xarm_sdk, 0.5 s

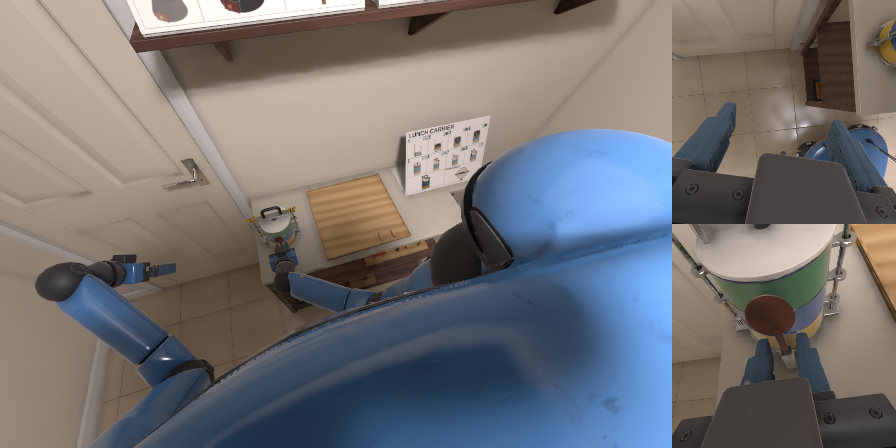R 525 -34 88, 80 -16 -57, -20 -98 -1, 26. L 549 323 278, 38 -20 -90, -48 -88 0, 94. Base. Camera 88 -33 935, 43 -24 -87, -49 -87 0
right.set_servo_cartesian([524.8, -33.7, 88.0, -179.3, -55.1, -11.9])
right.set_gripper_position(235)
left.set_servo_cartesian([548.6, 322.8, 278.1, -179.9, -25.5, -28.6])
left.set_gripper_position(850)
base.move(0.0, 0.0, 0.0)

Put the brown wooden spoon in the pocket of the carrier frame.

right.set_servo_cartesian([508.7, -30.9, 101.1, -179.4, -54.5, -11.9])
right.set_gripper_position(597)
base.move(0.0, -0.2, 0.0)
